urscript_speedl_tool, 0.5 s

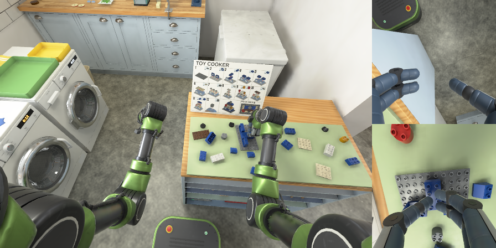R 338 755 464, 0 100 0, 2 0 -100, 3, tips 0 -10 145, 12 10 147, -12 9 146. L -179 750 456, 0 100 0, -82 0 57, 44, tips 0 31 129, 12 -30 130, -12 -30 131. Base. Camera 826, 0 83 56, 100 0 0

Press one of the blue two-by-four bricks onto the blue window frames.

speedl(in_tool([-0.003, -0.004, 0.029, -0.16, -0.04, 0.00]), a=5) # right
rq_move(249) # right
set_thumb([0.000, 0.000, 0.000]) # right
set_index([0.000, 0.000, 0.000]) # right
set_middle([0.000, 0.000, 0.000]) # right
speedl(in_tool([0.000, 0.000, 0.000, 0.00, 0.00, 0.00]), a=5) # left
rq_move(166) # left
set_thumb([0.000, 0.000, 0.000]) # left
set_index([0.000, 0.000, 0.000]) # left
set_middle([0.000, 0.000, 0.000]) # left
set_base([0.000, 0.000, 0.000])
